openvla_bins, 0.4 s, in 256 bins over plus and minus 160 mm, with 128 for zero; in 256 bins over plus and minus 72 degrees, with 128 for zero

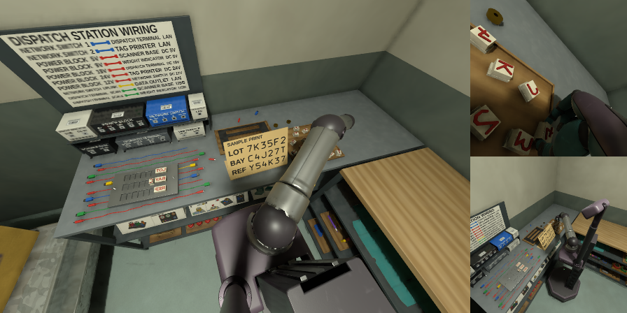R 577 -145 1000, 24 56 80, 3 -82 56, 13, tips 15 26 124, 16 65 125, 6 43 73, -10 40 65, -21 39 59. Base. Camera 772, 0 -56 -83

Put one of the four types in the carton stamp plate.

128 119 113 128 128 128 0 128 133 126 129 123 127 128 128 126 128 128 125 129 128 126 128 128 128
